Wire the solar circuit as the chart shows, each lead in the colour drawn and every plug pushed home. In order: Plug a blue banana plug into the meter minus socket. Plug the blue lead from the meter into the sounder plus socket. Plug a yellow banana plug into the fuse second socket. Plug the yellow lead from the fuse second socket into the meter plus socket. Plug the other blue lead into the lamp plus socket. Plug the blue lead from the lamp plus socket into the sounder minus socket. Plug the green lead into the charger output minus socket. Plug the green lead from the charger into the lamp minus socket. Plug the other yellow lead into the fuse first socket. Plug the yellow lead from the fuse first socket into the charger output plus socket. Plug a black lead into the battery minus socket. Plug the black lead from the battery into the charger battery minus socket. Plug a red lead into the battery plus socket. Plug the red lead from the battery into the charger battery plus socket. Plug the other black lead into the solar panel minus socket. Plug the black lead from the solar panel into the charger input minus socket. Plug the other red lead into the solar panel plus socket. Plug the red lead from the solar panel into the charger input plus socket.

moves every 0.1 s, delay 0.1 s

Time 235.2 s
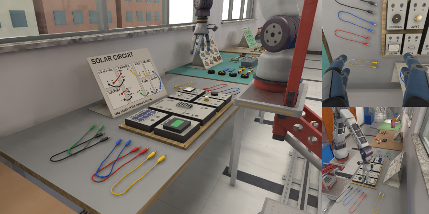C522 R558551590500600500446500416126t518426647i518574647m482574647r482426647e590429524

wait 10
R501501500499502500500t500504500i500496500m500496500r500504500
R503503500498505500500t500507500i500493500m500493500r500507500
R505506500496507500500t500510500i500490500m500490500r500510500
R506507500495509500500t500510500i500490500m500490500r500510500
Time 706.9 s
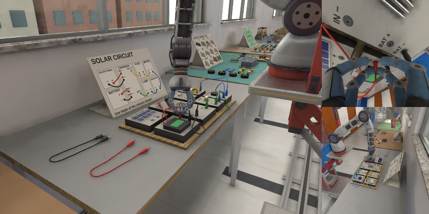C522 R521596475498593463600500495022t518480631i518518628m482510647r482491647e538445492

Rm500488494r500511496
Rm500486493r500514494
Rm500485493r500515493
Rm500506499r500498498
Rm500507499r500493499
Rm500507499
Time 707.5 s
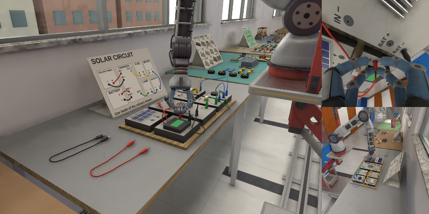C522 R521596475498593463600500495022t518480630i518518628m482512645r482489646e538445492

Rm500509500r500491500
Rm500505501r500495501
Rm500502501r500498501
hold
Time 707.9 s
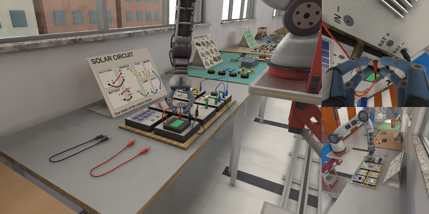C522 R521596475498593463600500495022t518480630i518518628m482518646r482482647e538444492

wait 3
R500495501
R499490503
R499483506
R498479508502501501500
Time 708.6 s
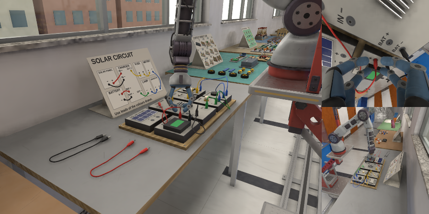C522 R521592476498593463600501495022t518480631i518518628m482518646r482482647e541441492

R498474512507503504500
R496473515511504506500
R497476517515505506500
R498481517517504505500
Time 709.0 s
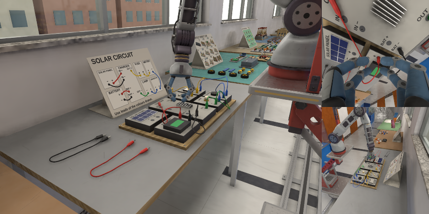C522 R519582483489597476599508490022t518480631i518518628m482518646r482482647e549430488

R499486516518502504500
R498490514518500503500
R496493512519498502500
R493494510520497502500
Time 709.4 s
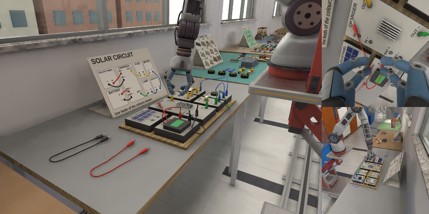C522 R518577489484599501598516493022t518480631i518518628m482518646r482482647e553424481

R491495509520496501500
R489497509520496501500
R489500511519496500500
R488503512519497500500
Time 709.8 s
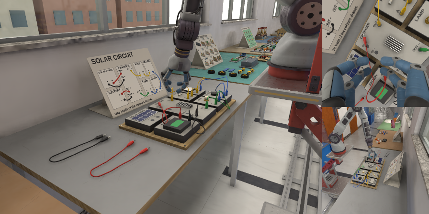C522 R514576494482595526598518503022t518480631i518518628m482518646r482482647e549425472

R489505512519497499500
R489506510519497499500
R489507511519497498500
R489508511520498498500
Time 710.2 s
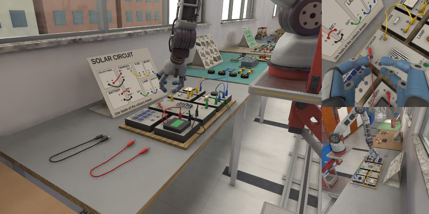C522 R509578499482585549598515511022t518480631i518518628m482518646r482482647e541432466

R489508511520498498500
R489507510520498498500
R488508511520498498500
R488509511520499498500
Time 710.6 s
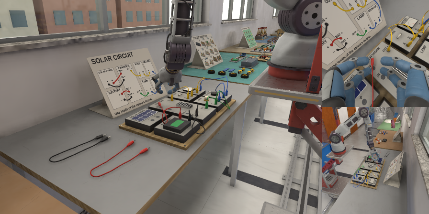C522 R505580504482569570598508517022t518480631i518518628m482518646r482482647e532444460

R489510511520499499500
R490511509519499499500
R492514506516500499500
R495516504511500499500
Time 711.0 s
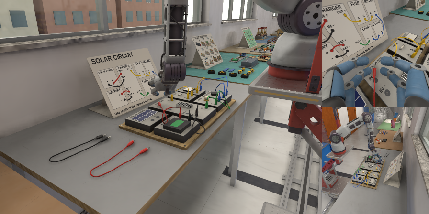C522 R501584509483549585598502519022t518480631i518518628m482518646r482482647e523460456

R497516502507500500500
R499514502504500500500
R499508500
R500503500
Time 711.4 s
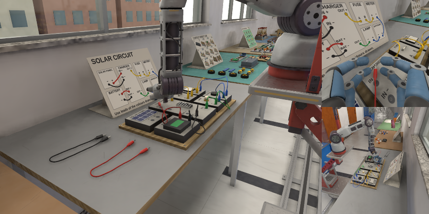C522 R500590509483543588598500519022t518480631i518518628m482518646r482482647e520468454

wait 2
R500501501
R500503501
R500505501500501500500
R500506501500502500500
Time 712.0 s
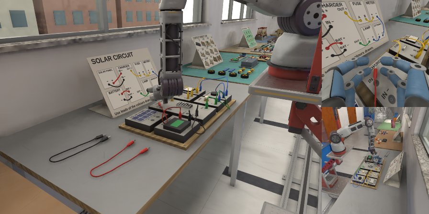C522 R500590510483543588598500519022t518480631i518518628m482518646r482482647e519469454

R499506501
R499506501499502500500
R499506500
R499506500500502500500
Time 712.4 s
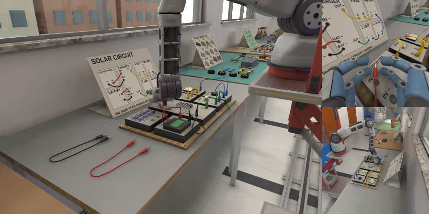C522 R500593510486544589599500516022t518480631i518518628m482518646r482482647e519471455

R499507500
R499506501500502500500
R500505502
R500504501
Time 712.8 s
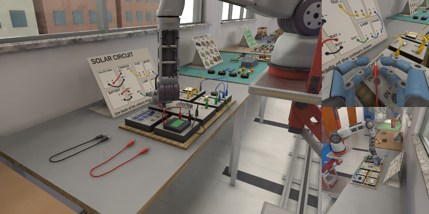C522 R499595510488544589599500514022t518480631i518518628m482518646r482482647e518474455

R500504501
hold
R500502501
R500502500
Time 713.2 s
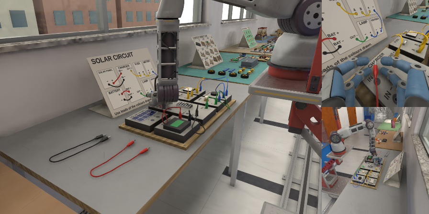C522 R499597511488544589599500514022t518480631i518518628m482518646r482482647e517475455

hold
R500500500m500499501
hold
Rm500498501
hold
Rm500499500
Rm500499499
Rm500500498
R500502499
Rm500501498
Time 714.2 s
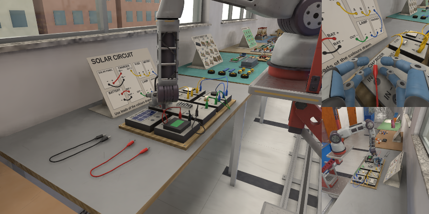C522 R499597511488544589599500514022t518480631i518518628m482517646r482482647e517475455

Rm500501500
R501502500m500501501
Rr500499500
hold
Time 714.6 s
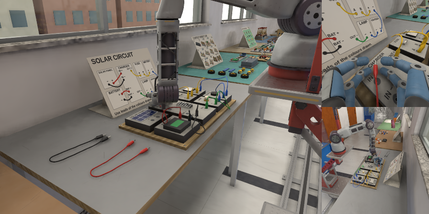C522 R499597511488544589599500514022t518480631i518518628m482517646r482482646e517475455

Rm500500501
Rm500500502
Rm500501502
R500502500r500500501
Rm500502502
Rm500493500r500514495
Rm500485494r500515494
hold
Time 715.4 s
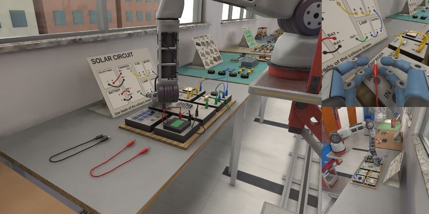C522 R500597510488544589599500514022t518480631i518518628m482515648r482491644e517475455

hold
Rm500489496
hold
Rm499490496
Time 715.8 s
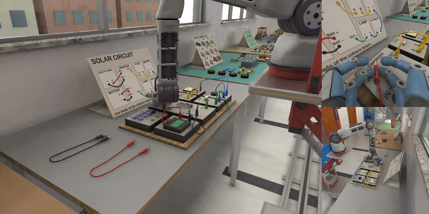C522 R500597510488544589599500514022t518480630i518518628m482514646r482491643e517475455

Rm499490496
Rm499490496
Rm499491497
Rm499491497
Rm499491497
Rm499491497
R500501500m499492497
R500496500499500500500m499492497
R500489500498499500500m499492497
R501483497495498501500m498492497r500507497
R503480493492497501500m498491497
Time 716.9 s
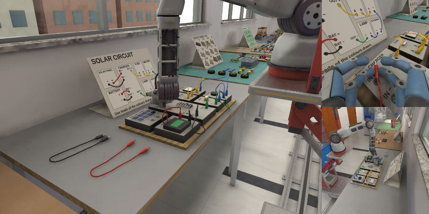C522 R500593510487547587599500515022t518480630i518518628m482514646r482491643e519470455

R506479489487495501500m498491496
R510478486484493500500m498490496
R515479483482493500500m498490496
R517480481481493500500m498490496
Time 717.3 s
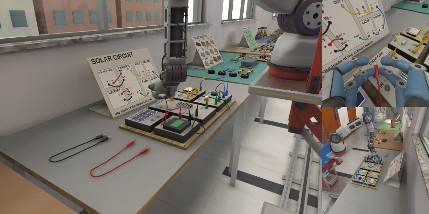C522 R503585504479563575597505523022t518480630i518518628m482514646r482491643e527452457

R517480482480494500500
R516480482479495500500
R516481481480495500500
R517482480480495499500
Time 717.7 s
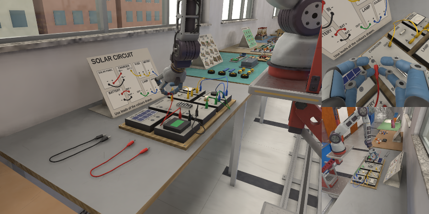C522 R510578496474581553595512528022t518480630i518518628m482514646r482491643e540433462

R516482479481495499500
R515482481481496498500
R516485483482497497500
R517488486482498496500
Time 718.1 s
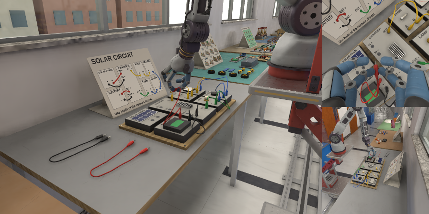C522 R517571487474592529594517530022t518480630i518518628m482514646r482491643e553421466

R516494490483501495500
R515499494483503494500
R512503496483505493500
R512503498483506493500
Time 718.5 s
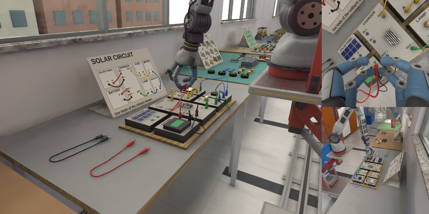C522 R523570483482598507596516523022t518480630i518518628m482514646r482491643e559417473

R509503499483506494500
R508505500483507494500
R505511503483507493500
R503518507483508493500
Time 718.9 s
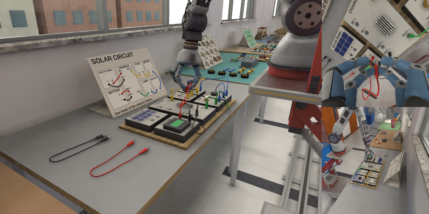C522 R527572483491599486599511511022t518480630i518518628m482514646r482491643e558420482

R502523511484508493500
R502525513484508493500
R503528513484508493500
R504529512485508493500
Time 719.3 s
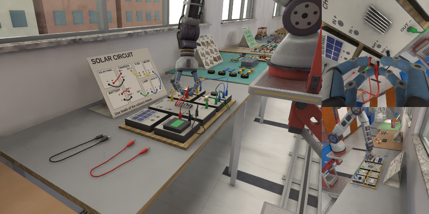C522 R528582487498593464600502498022t518480630i518518628m482514646r482491643e551432497

R504528509489506495500
R503524506493504497500
R503519504496502499500
R501514502498501500500
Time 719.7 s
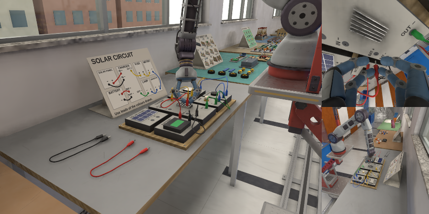C522 R529592489500588453600495492022t518480630i518518628m482514646r482491643e546444507

R501507501
hold
R500500500
hold
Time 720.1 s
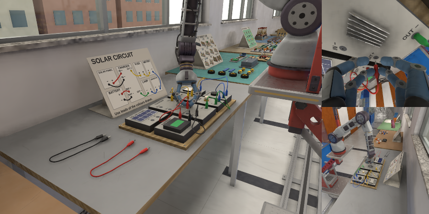C522 R530594490500588453600496492022t518480630i518518628m482514646r482491643e546446508

hold
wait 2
R500501501499500499500
R501503501498500499500
R501505502497500499500
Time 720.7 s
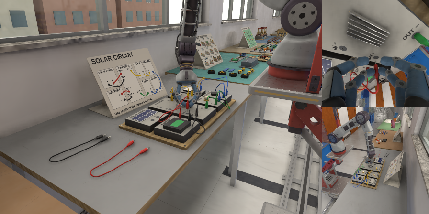C522 R530594490501588452600495492022t518480630i518518628m482514646r482491643e545447509

R501505501497500499500
R501504501497500499500
R501503500
R500502501
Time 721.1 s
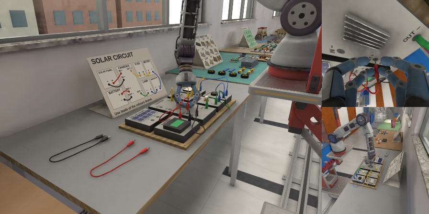C522 R530596490502586449599493492022t518480630i518518628m482514646r482491643e545450511

R499502500
R499502501
R500502501
R500502500
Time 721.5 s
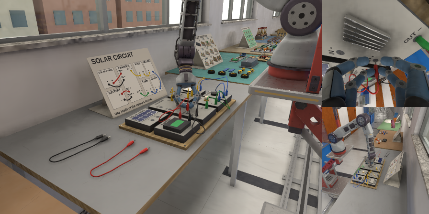C522 R530597490502586449599493492022t518480630i518518628m482514646r482491643e545450511

R500503500
hold
hold
hold
